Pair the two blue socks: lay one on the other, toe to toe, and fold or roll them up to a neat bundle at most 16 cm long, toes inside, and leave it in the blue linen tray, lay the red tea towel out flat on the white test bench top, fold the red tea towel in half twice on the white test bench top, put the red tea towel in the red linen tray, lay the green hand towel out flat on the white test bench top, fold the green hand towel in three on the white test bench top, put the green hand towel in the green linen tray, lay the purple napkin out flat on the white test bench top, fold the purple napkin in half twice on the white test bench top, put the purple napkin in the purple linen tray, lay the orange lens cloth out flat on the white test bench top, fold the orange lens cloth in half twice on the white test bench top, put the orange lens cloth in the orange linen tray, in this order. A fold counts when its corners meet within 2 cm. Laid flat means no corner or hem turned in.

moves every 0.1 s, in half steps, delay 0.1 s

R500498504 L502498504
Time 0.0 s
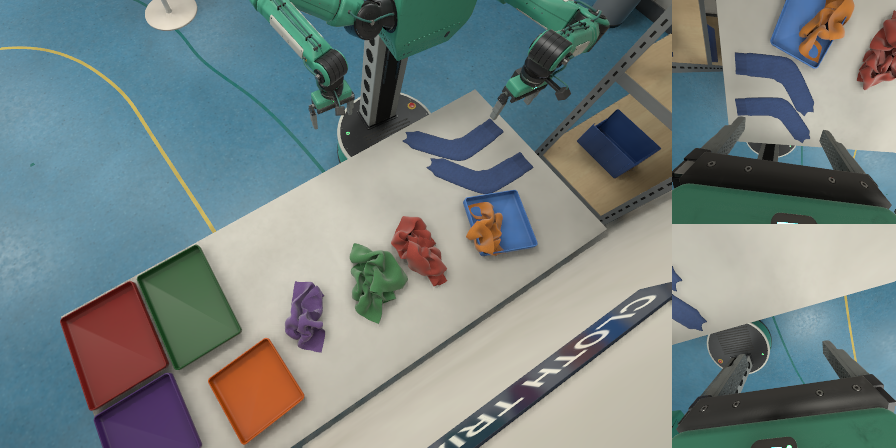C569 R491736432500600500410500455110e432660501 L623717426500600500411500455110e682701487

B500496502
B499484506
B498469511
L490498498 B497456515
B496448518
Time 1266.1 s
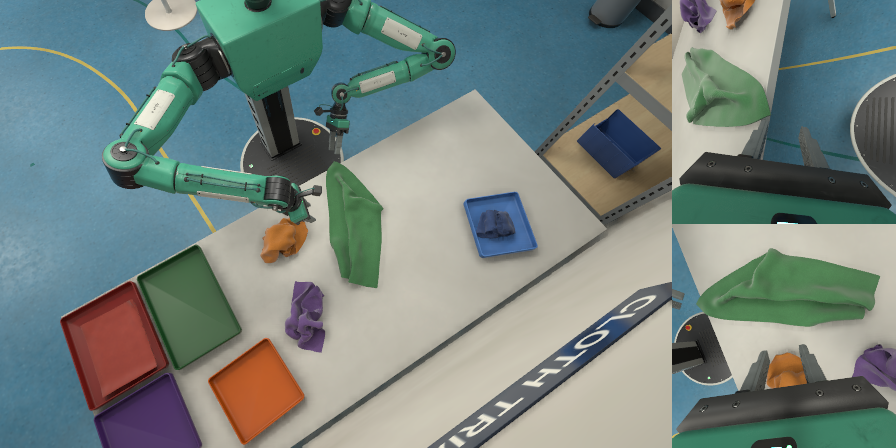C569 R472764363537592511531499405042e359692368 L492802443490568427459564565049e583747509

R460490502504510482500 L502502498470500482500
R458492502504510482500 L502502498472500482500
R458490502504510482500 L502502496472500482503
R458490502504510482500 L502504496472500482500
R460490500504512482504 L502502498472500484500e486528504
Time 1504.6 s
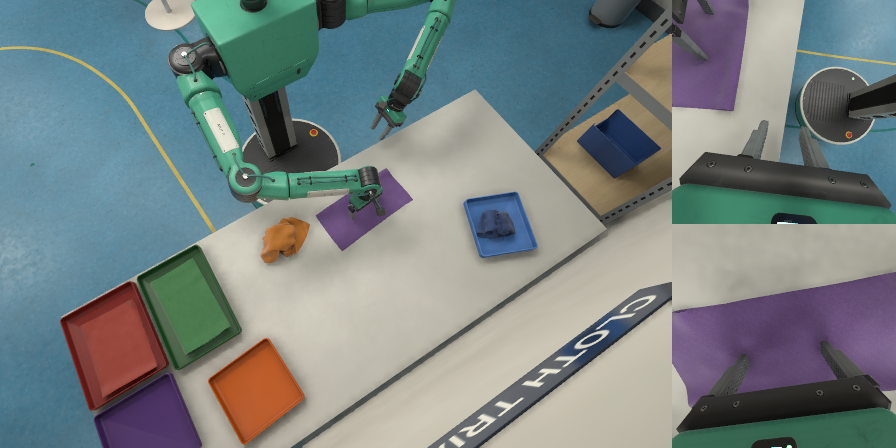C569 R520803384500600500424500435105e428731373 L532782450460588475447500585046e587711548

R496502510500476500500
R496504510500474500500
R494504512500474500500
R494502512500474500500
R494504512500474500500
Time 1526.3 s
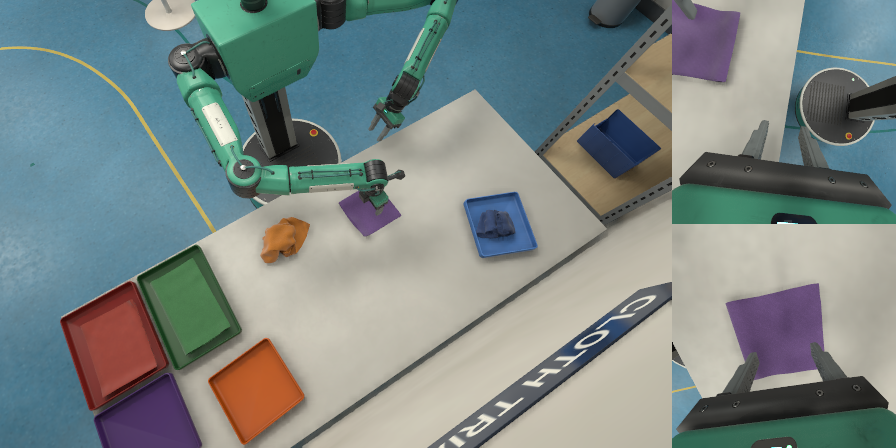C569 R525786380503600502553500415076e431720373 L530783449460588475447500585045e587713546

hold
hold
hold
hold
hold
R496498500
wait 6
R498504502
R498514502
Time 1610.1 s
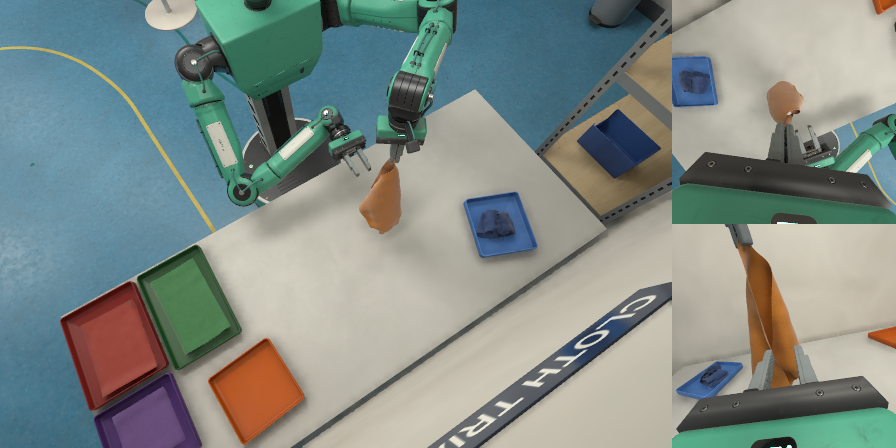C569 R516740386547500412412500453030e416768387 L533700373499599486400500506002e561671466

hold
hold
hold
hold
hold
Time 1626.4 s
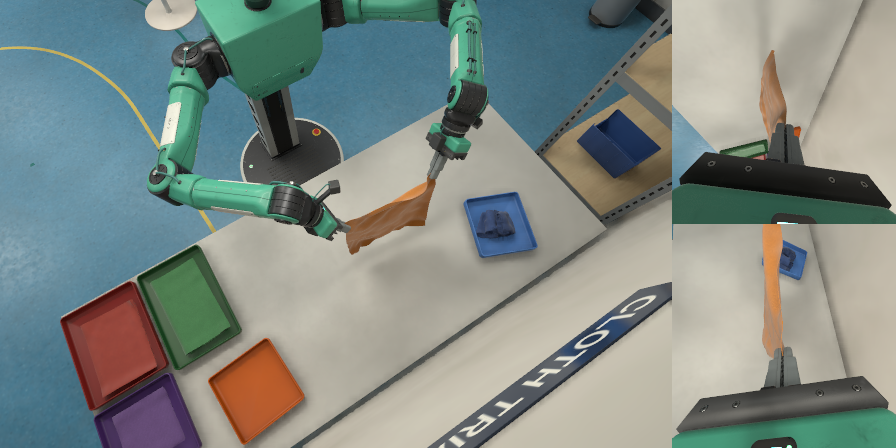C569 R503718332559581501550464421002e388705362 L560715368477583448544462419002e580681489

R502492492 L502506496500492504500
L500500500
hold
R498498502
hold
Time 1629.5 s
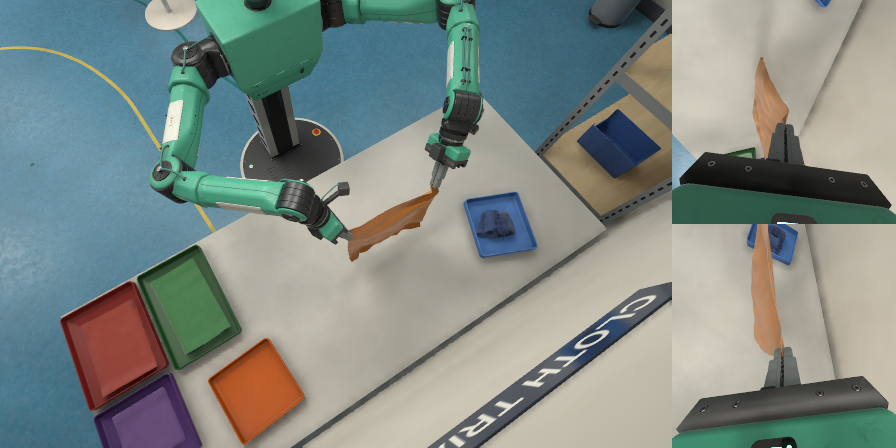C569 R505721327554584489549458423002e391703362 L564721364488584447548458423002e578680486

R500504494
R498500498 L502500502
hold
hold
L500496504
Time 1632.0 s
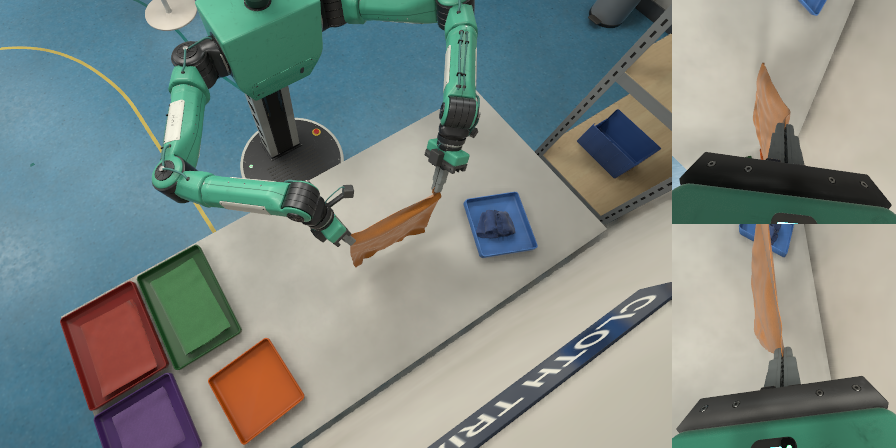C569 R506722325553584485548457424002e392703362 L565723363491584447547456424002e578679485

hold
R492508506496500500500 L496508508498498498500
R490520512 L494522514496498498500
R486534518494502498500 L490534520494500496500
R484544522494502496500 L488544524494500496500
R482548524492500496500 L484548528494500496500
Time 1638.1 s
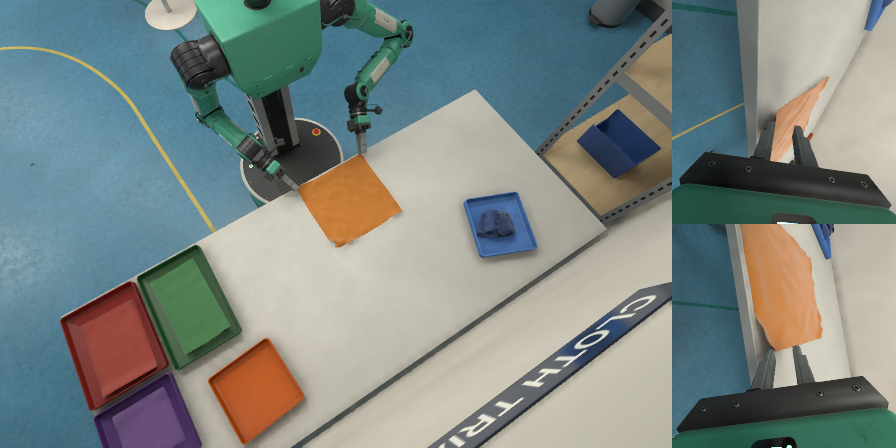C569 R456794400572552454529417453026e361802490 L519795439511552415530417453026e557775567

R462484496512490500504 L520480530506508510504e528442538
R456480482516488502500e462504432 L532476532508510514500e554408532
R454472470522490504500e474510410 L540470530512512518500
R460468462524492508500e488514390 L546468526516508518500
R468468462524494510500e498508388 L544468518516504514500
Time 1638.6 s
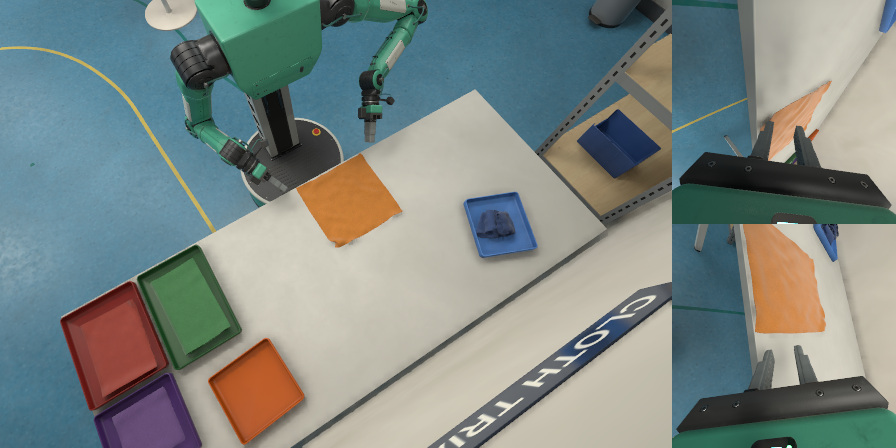C569 R446788395574560469536427443030e353803471 L528788447496560420536426443030e572749574

R482480476516498506500e504504428 L524478510510502508500
R492492494
L498498504
R498498502
hold
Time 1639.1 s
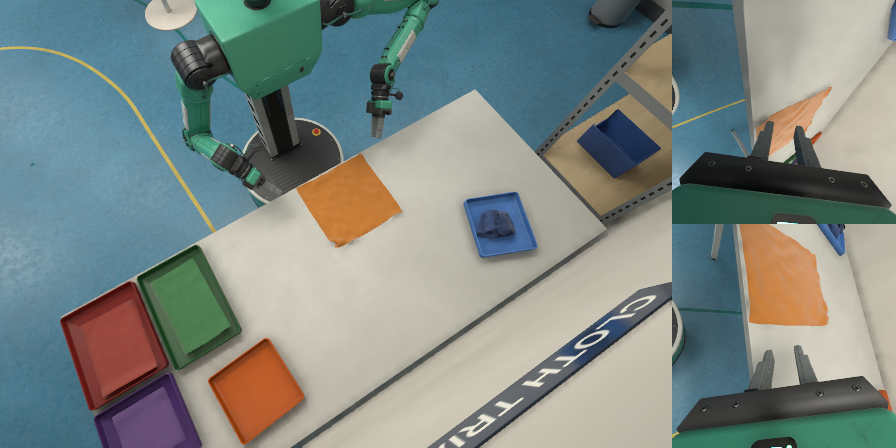C569 R443785392572564474539432438030e353804462 L531786449493563423538430439030e576741574

R502498496502502502500 L500498498502506494500
R506496492504504504503 L500496500502512488500
R512496488508506506500 L502494500504520482500
R516498486510508508493 L502490500504524478500
R518496482510510508500 L502490500504526476500
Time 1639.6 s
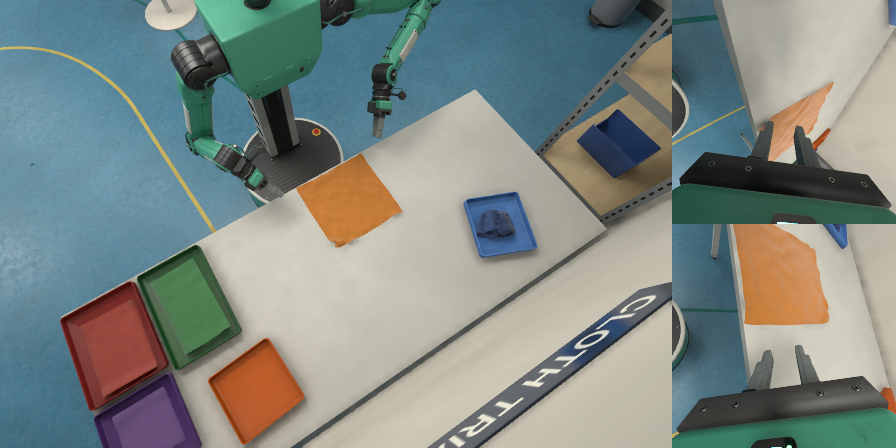C569 R446785389568569475539437433029e359805456 L532785448491566426521428433030e578738572

R518494482510510508496 L502490500506528476505
R516494484510510508500 L502490500506528476500
R516496484510510508500 L502490500504528476500
R516496484510510508500e532498452 L502490500504528474497
R516494484510510508496e524494444 L502490500506526474500
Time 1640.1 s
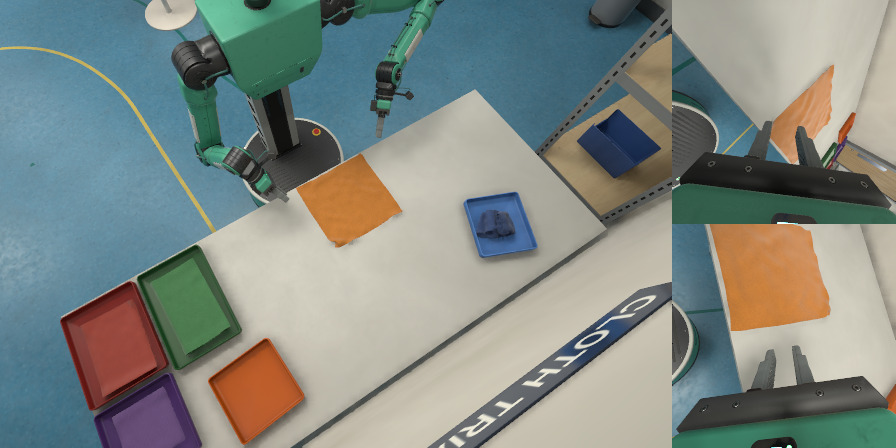C569 R451784385561575475537445425025e368807447 L533783448488571431490430429035e580735570

R516494482512510508500e520492444 L500490500506526476500
R516496482512510508500e520488446 L500490500504528476500
R516496482510510508500e520488448 L500490500504528476500
R518494484510510508497e520488448 L500490500504526476500
R518494484510510508500e514482444 L500492500504528476505
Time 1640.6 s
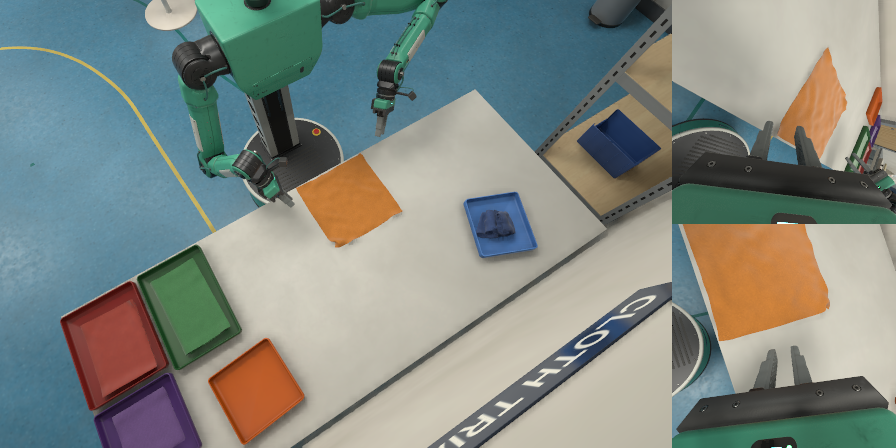C569 R456783379552583478532457416018e375804430 L534780448489577438455440434032e582735565

R518496482510510508500e508478442 L498492502504530478503
R518498482510510506500e504476442 L496494502502532482500
R518498484510508506497e506474444 L496494502502532484500
R520498486510510508500e508474446 L494494502502532484500
R522500486508512508500e508472448 L494496504500532484500
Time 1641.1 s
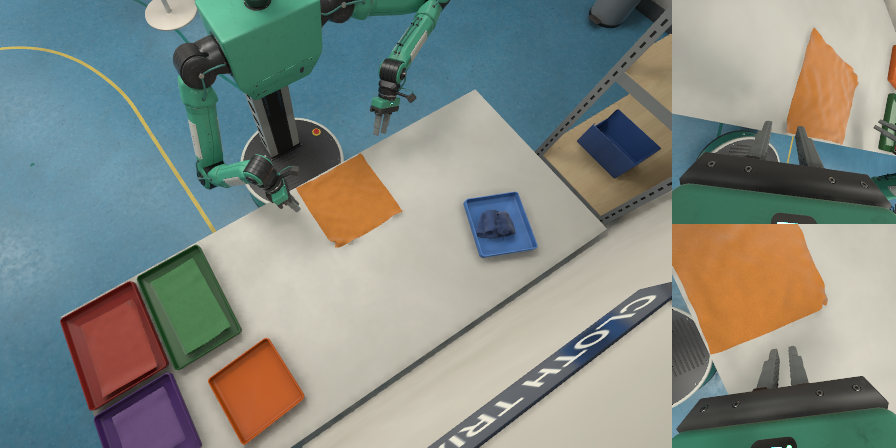C569 R462783375544588482527468409015e376797415 L534779448485581443428452450035e583734562

R522502486508512508500e508472450 L494498504500534484500
R522504486508512508500e510472454 L492496504502534484504
R524504486506512508500e514472456 L492496502502534484500
R524504486506512508497e514472458 L492498504500532484500
R524506486508512508500e516470458 L492498504500532484500
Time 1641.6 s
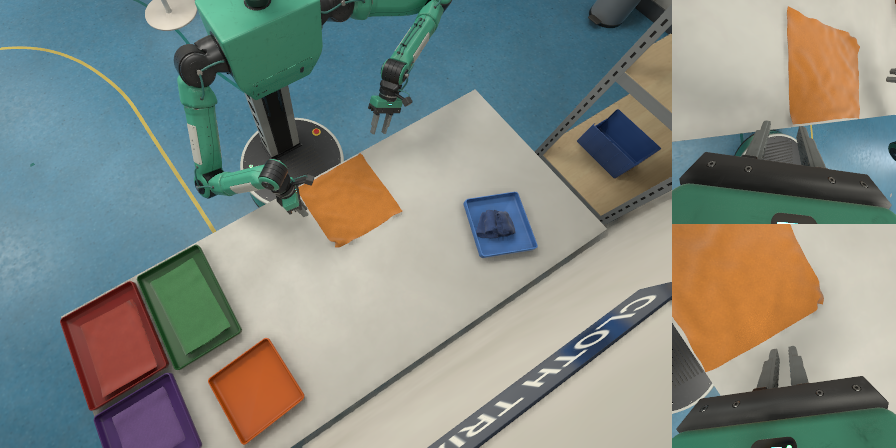C569 R469784371534592483518476405013e379790402 L532779449481584449410465476039e584734560

R524506486508512508500e518470462 L492496504502534484500
R526506486506512508500e528480472 L492496502502534484500
R526506486506512508500e536486482 L492498502500532484503
R526506486508512508500e534482480 L490500504500532484500
R526504486506512506500e526474472 L490500506498534486497
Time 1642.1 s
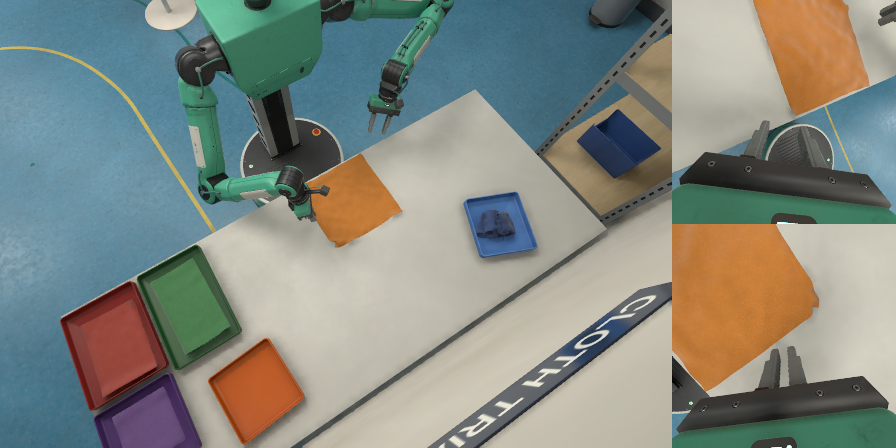C569 R476786367526596486510483402012e385785396 L531779449479587455403477502042e585735557

R524506486506512506503e530480478 L490502504496536490500
R524506486506512508497 L490502504494536490500
R526506486508512508500 L490502504492534492500
R526506486506512508500 L488504504494534492500
R526506486506512508500 L488504504494536490500
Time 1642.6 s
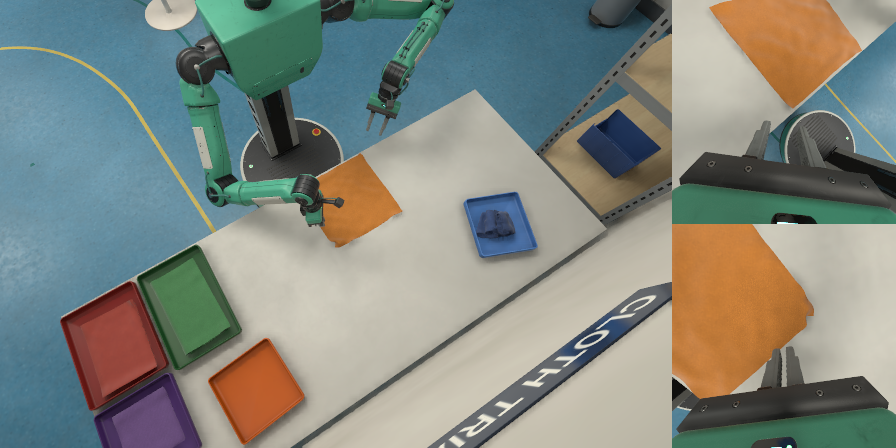C569 R483788363517598490500490401008e394780392 L529780450473587459407487534039e585735556

R524506486506512508500 L488504504494536490504
R524506486506512508500 L488504504494534492500
R524506488506512508503 L488504502494534492500
R524506488506512508503 L488504502492536492500
R526506486508512508497 L488504502492536492500
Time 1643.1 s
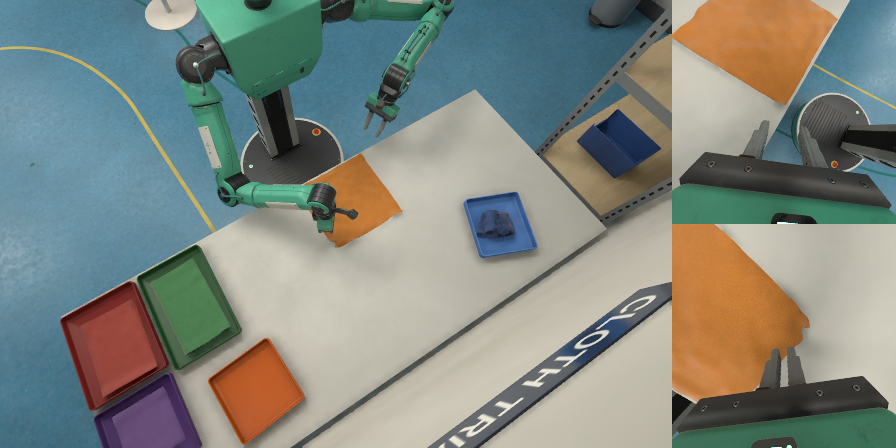C569 R491791359507600495488496401011e408776390 L526781451467587464425499566043e585736554

R526506486508514508500 L488504504494536492500
R524506488506512508500 L488504504494534490503
R520504490504510506500 L490502504496526492500
R514502492502506504500 L492502502496520494500
R506500496 L494500502498510498496
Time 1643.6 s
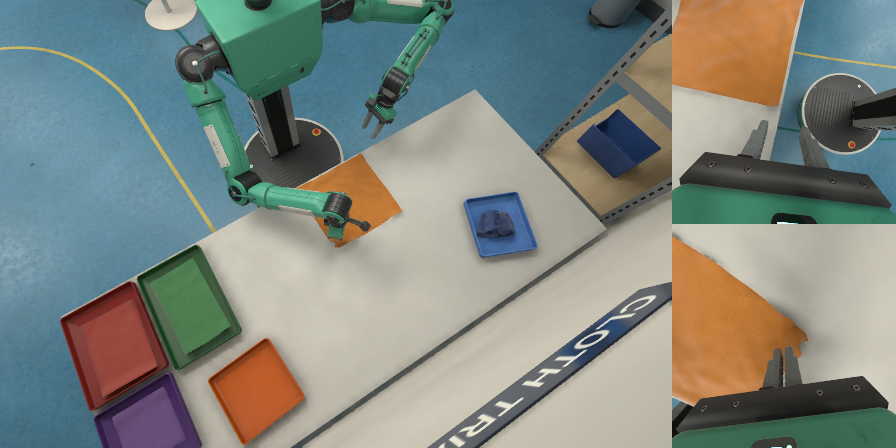C569 R497793355500600500479500402005e416772390 L524783452464588469444506583046e585738552

R500498498500502500500
L498498502500500500500
L498498500
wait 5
R496498500 L496498500
R494498500
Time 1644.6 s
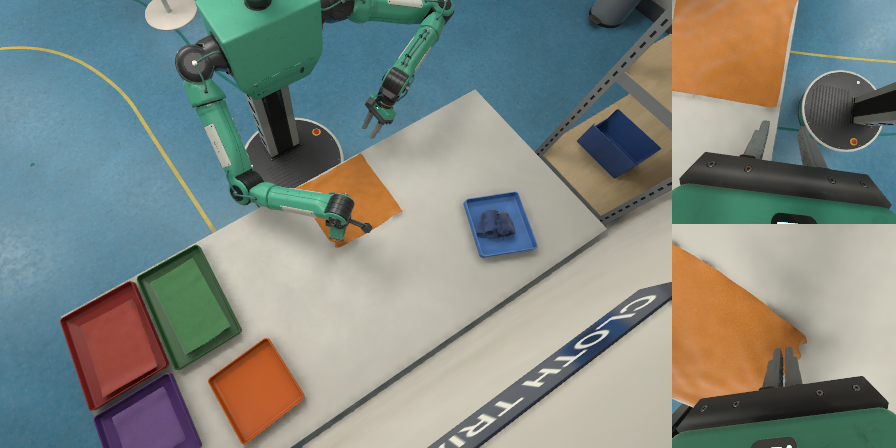C569 R498793355500600500478500403005e418771390 L524783452463588470447507584042e585738551

hold
hold
L498498500
R498498502500498500500
R496502502500494500500
R494506502500488500500e488492490
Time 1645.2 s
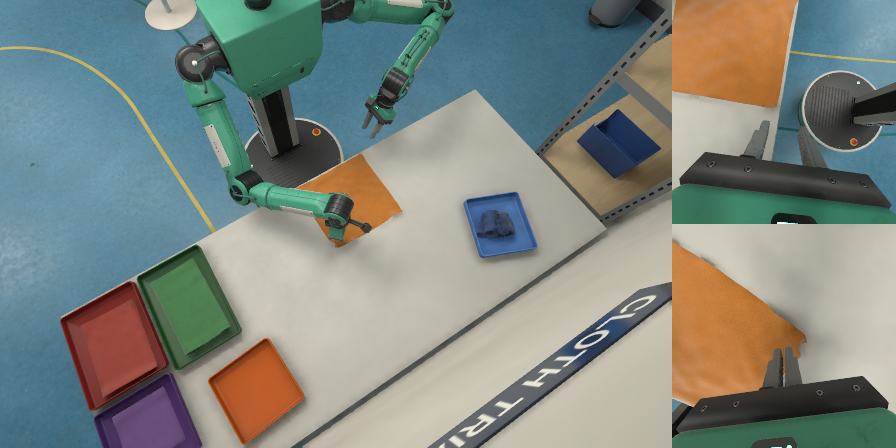C569 R497793355500600500480500402005e417771389 L523783452463588470447507584042e585738551

R492510504500482498500e478488482
R490512504500476498500e478492484
R488514506500474500500
R490514506500474500500
R490514506500474500500
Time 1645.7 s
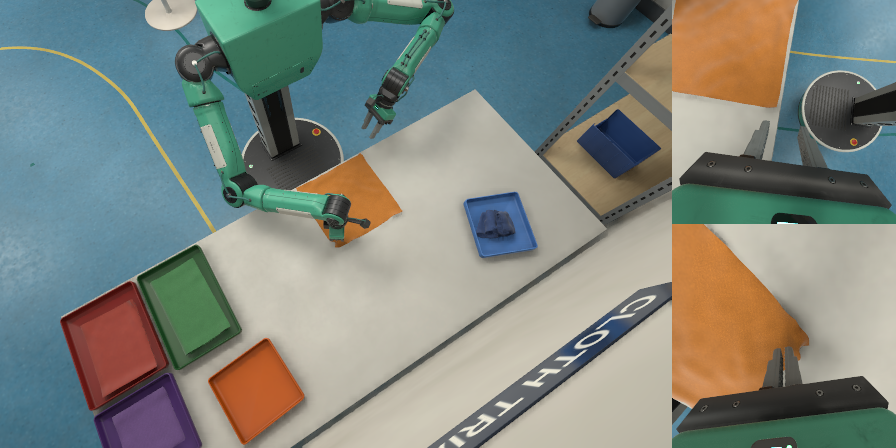C569 R495797356500600500501500400005e412770386 L523783452463588470447507584042e585738551

R488516506500476500500
R488522506500484500500
R490526504
R494518502
hold
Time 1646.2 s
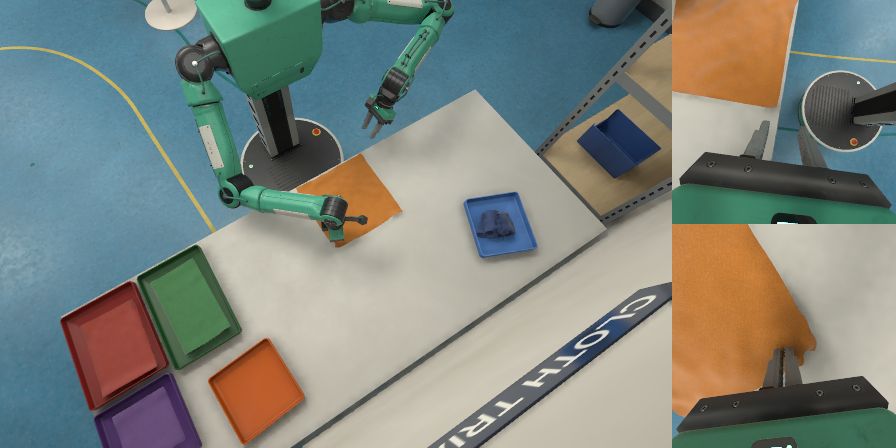C569 R493802357500600500513500401005e408772387 L523783452463588470447507584042e585738551

R498498500500500500497
hold
R498498500500500500506
hold
hold
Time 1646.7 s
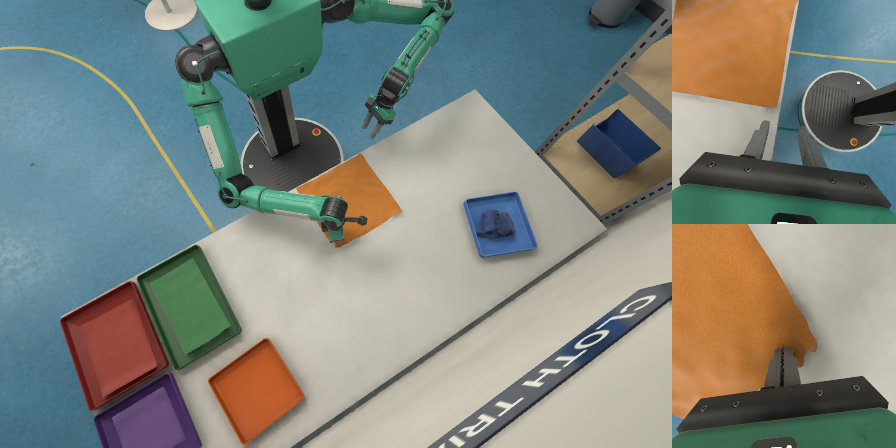C569 R493803357500600500513500401002e408772387 L523783452463588470447507584042e585738551

hold
R498500502
hold
R496502502
R496502500
R498504500
R498504500500500498508
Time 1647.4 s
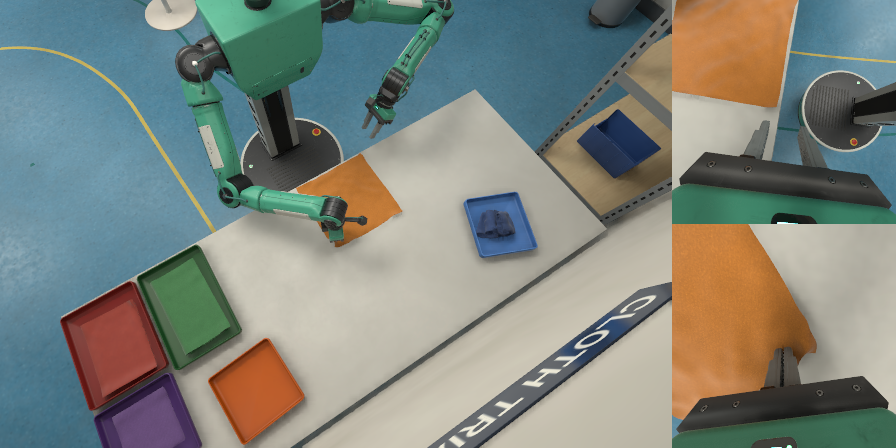C569 R493803357500600500513500401002e408772387 L523783452463588470447507584042e585738551

R498502496
R498502492502500500508
R498502492
R498502492500500500507
R498502492
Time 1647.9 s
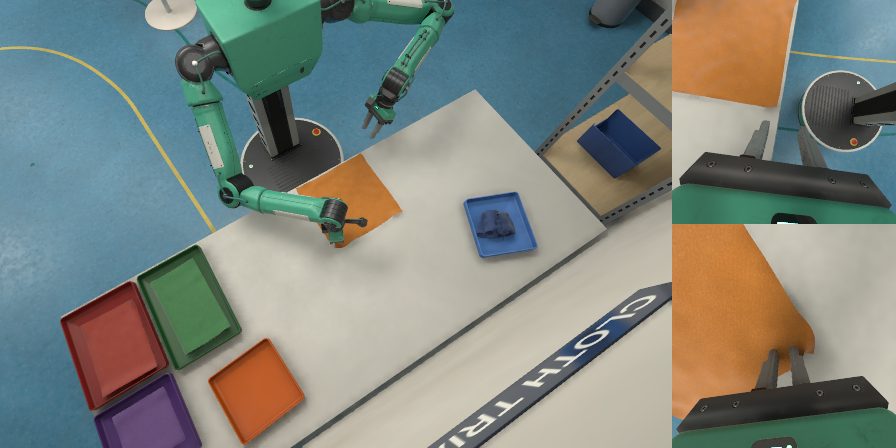C569 R494803356500600501513501401024e409771387 L523783452463588470447507584042e585738551

R498502490500500500508
R498502492
R500502492500500500507
R500502492
R498502490500500500508
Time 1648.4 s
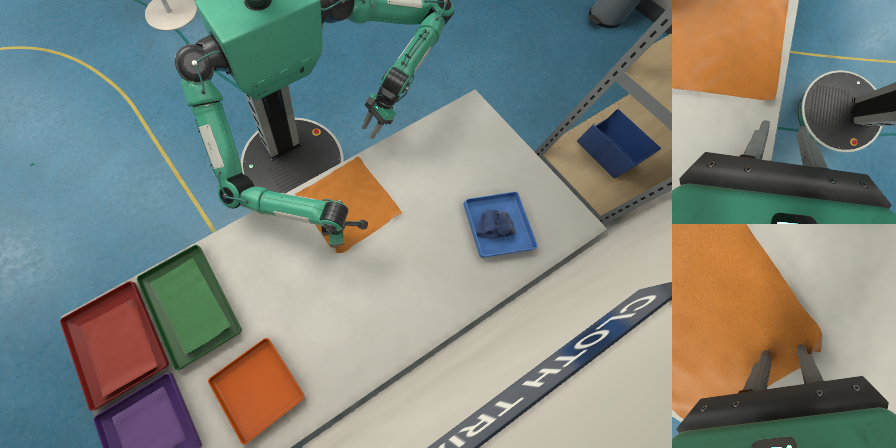C569 R494803353500600500513500401039e409770386 L523783452463588470447507584042e585738551

R498502490
R498502490500500500507
R498502492
R498502492500500498507
R498502492
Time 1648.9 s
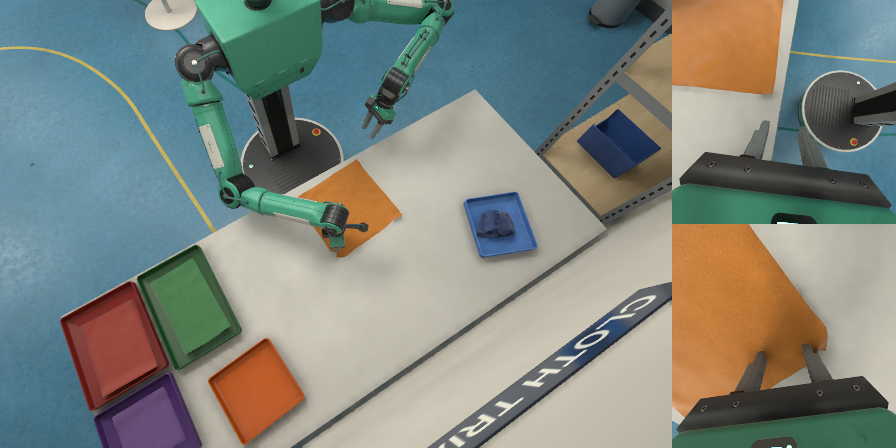C569 R494803351500600500513500401060e410769385 L523783452463588470447507584042e585738551

R498502490500500500508
R498502490
R498502492
hold
R498502498
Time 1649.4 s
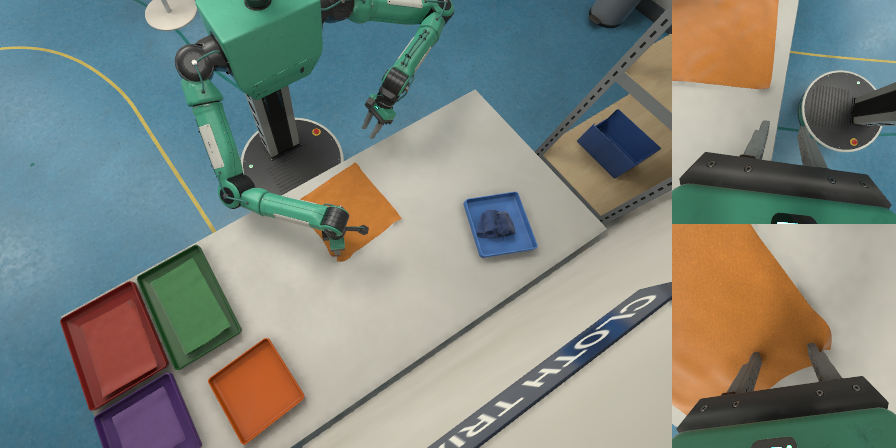C569 R494803349500600500513500401068e410768385 L523783452463588470447507584042e585738551

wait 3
R498500500498500500500
R498500500494500498500
R498502500
R496504500498500500506
R498504498
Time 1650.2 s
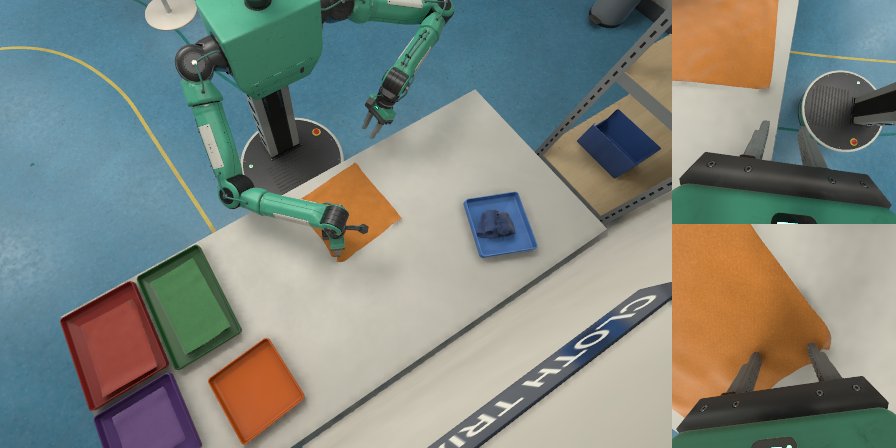C569 R494803349501600498513497401068e410769385 L523783452463588470447507584042e585738551

R498504494500500500507
R498502492
R498502492498500500507
R498502492
R498502492498500500507
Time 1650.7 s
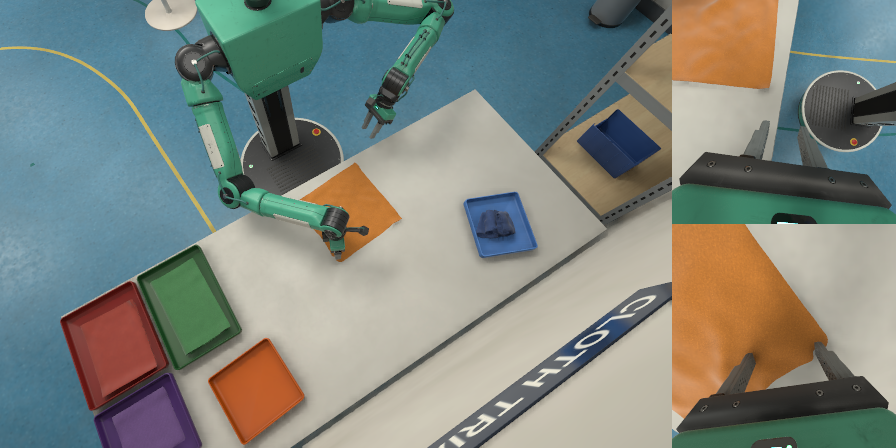C569 R495803348500600498513498401088e410768384 L523783452463588470447507584042e585738551

R498502490
R498502490498500498507
R500502490
R498502492498500500506
R498502492
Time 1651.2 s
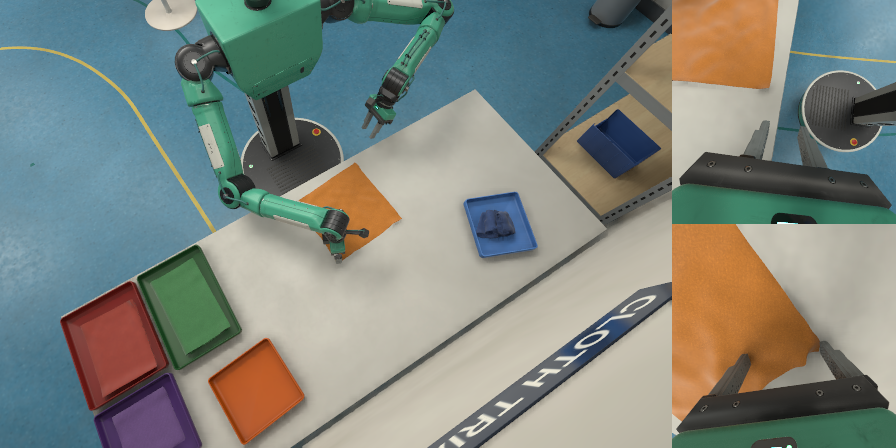C569 R495803346501600498513498401102e411767384 L523783452463588470447507584042e585738551

R498502494
R498502496
hold
R498504498
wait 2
R496488498498500500496
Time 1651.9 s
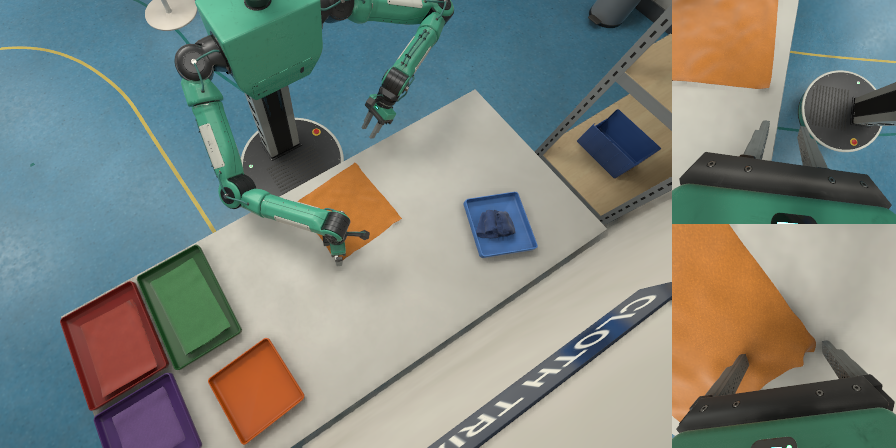C569 R495803344500600498513498401108e412766383 L523783452463588470447507584042e585738551

R496472500498500500476
R494466510
R490474520498500498478
R490488526
R494500526500500500489
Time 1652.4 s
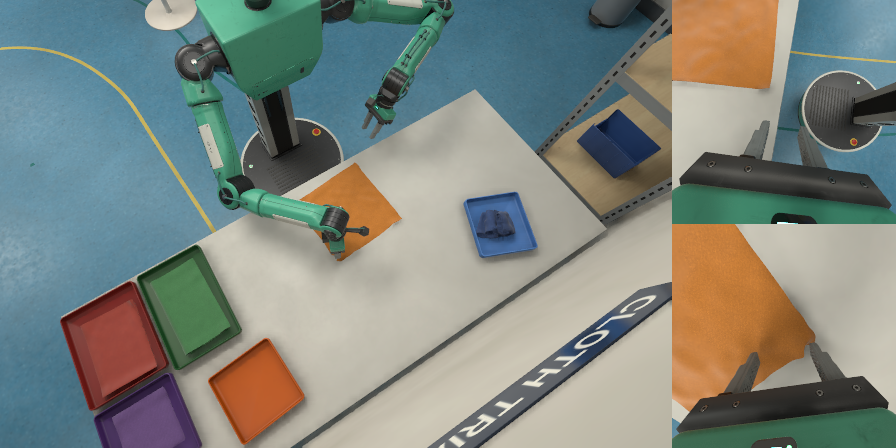C569 R494797346501600497513497401063e410766383 L523783452463588470447507584042e585738551

R496510520
R498516514
R496518510
R496516506
R498514502
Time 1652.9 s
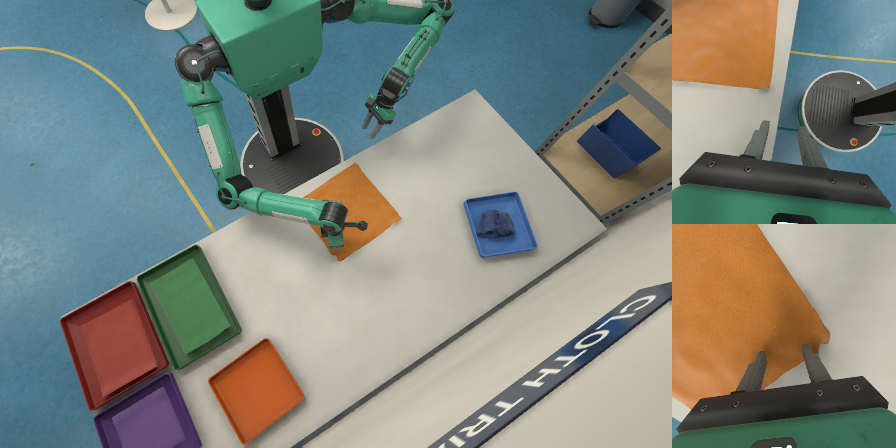C569 R493801351500600497513497401052e408769385 L523783452463588470447507584042e585738551

R498510500500500500503
hold
R498500500
R498498500500500500494
hold
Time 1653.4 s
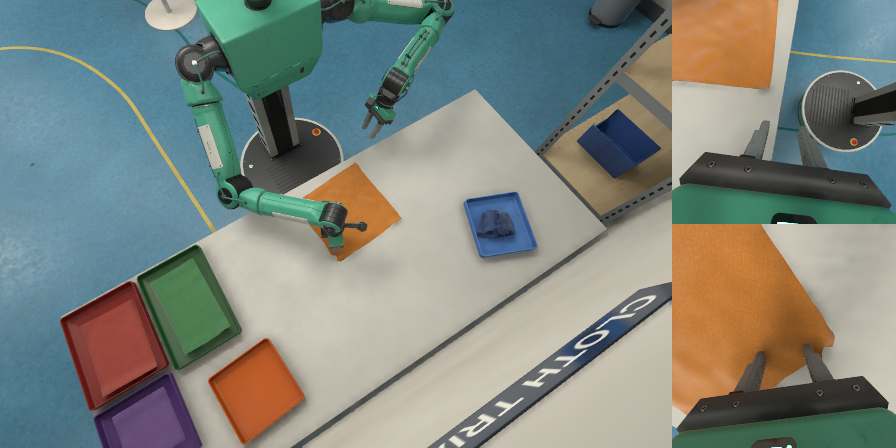C569 R493803351500600497513497401055e408769385 L523783452463588470447507584042e585738551

R498500502500500500496
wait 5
R498500500
R498502500
hold
hold
hold
R498504500500500498506
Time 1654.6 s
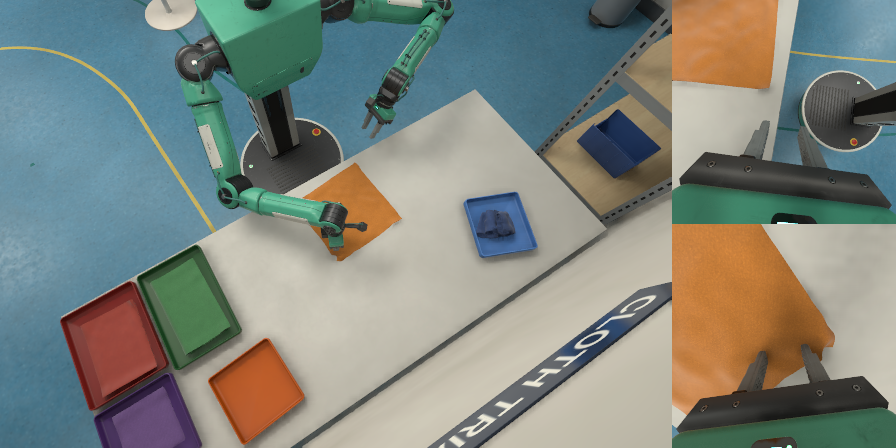C569 R493803351500600498513498401050e408769385 L523783452463588470447507584042e585738551

R498504496
R498502494498500500507
R498502492
R498502492498500500505
R498502492
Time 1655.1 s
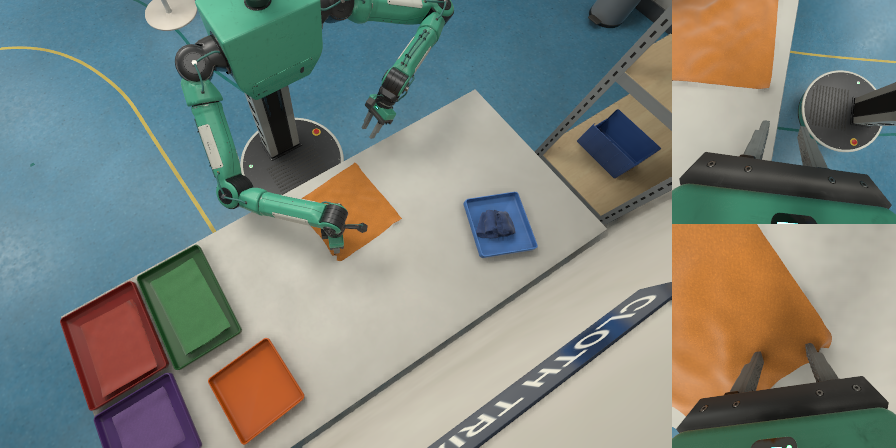C569 R494803350500600498513498401063e409769385 L523783452463588470447507584042e585738551

R498502494498500500506
R498502492
R498504492500500500506
R498502492
R498502494498502500505
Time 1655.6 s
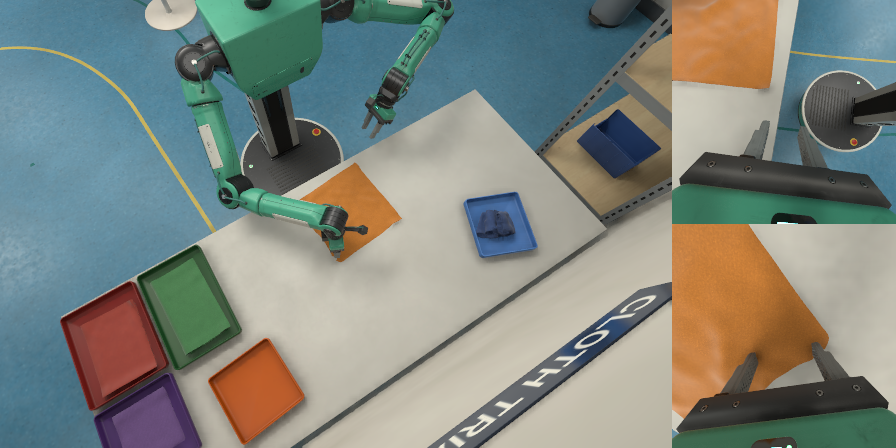C569 R494803348500600498513498401080e410768384 L523783452463588470447507584042e585738551

R498502492
R498502494498500500504
R498502494
R498502496
hold
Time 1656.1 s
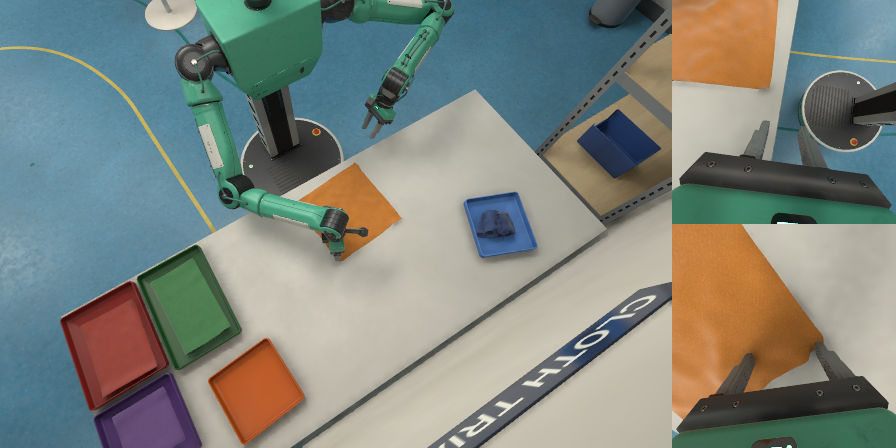C569 R494803347500600498513498401089e410767384 L523783452463588470447507584042e585738551

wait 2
R496504498
R496508498502500500500
R496510498
hold
R496510498
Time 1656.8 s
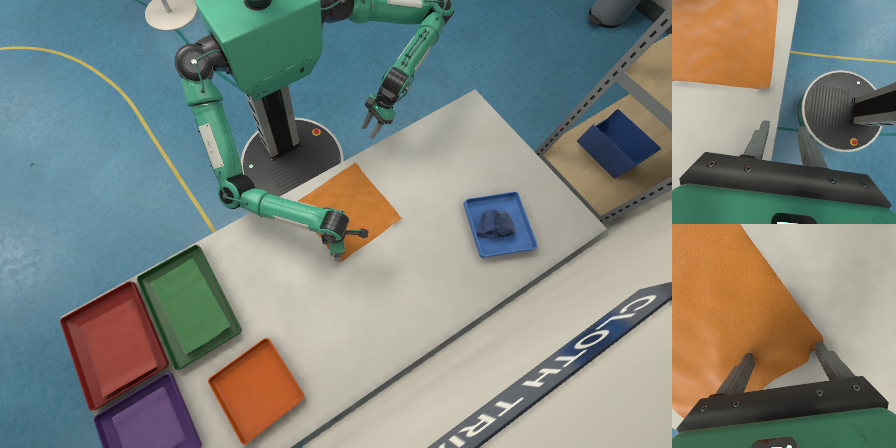C569 R494803346500600500513500401089e411767384 L523783452463588470447507584042e585738551

hold
hold
R496512498
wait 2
R496510498500500500504
R496510496
R496512494498500500505
R496512494
